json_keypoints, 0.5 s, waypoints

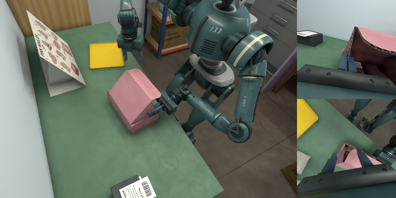R 409 -126 224, -12 4 -99, -69 71 11, 60. L 459 111 107, 100 0 -7, 0 -100 -1, 2. Base. Camera 767 487 823, -38 -49 -79, -84 54 7
{"right": {"points": [422.7, -131.6, 343.6, 436.6, -155.0, 220.0, 381.1, -97.8, 229.0]}, "left": {"points": [339.0, 110.8, 115.0, 458.7, 99.9, 106.6, 458.7, 122.2, 106.9]}, "base": [0.0, 0.0, 0.000]}

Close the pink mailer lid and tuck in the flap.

{"right": {"points": [465.7, -95.1, 340.3, 478.9, -105.4, 213.7, 397.8, -79.6, 233.3]}, "left": {"points": [339.1, 110.8, 114.4, 458.8, 101.1, 105.8, 458.7, 121.0, 106.0]}}
